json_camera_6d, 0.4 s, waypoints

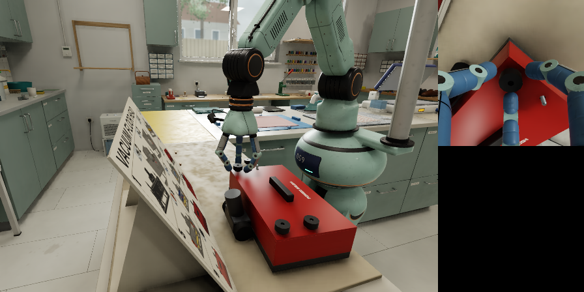R 51 50 618, -2 94 33, 91 -12 39, 36, tips 0 -26 146, 22 13 146, -23 13 147. Base. Camera 353, 2 -94 -33
{"arm": {"position": [0.051, 0.050, 0.618], "rotation": [-0.410, -0.308, 0.859, 0.912, -0.117, 0.394], "gripper": 0.036, "thumb": [0.000, -0.026, 0.146], "index": [0.022, 0.013, 0.146], "middle": [-0.023, 0.013, 0.147]}, "base": [0.000, 0.000, 0.000]}

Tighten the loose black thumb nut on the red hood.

{"arm": {"position": [0.051, 0.051, 0.618], "rotation": [-0.408, -0.308, 0.859, 0.913, -0.116, 0.392], "gripper": 0.024, "thumb": [0.000, -0.020, 0.147], "index": [0.017, 0.010, 0.146], "middle": [-0.016, 0.009, 0.147]}, "base": [0.000, 0.000, 0.000]}
